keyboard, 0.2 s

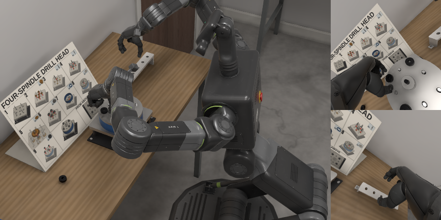R -142 1210 1633, 0 100 -1, -88 0 47, 59, tips 15 10 124, 24 84 125, 6 84 125, -10 40 66, -22 39 60. L -232 1252 1347, 0 100 0, 84 0 -54, 27, tips 15 -18 124, 15 -76 125, 7 -43 75, -10 -41 66, -21 -39 60. Camera 1391, 0 68 73, 100 0 0

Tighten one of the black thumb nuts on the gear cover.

L> a1 q6
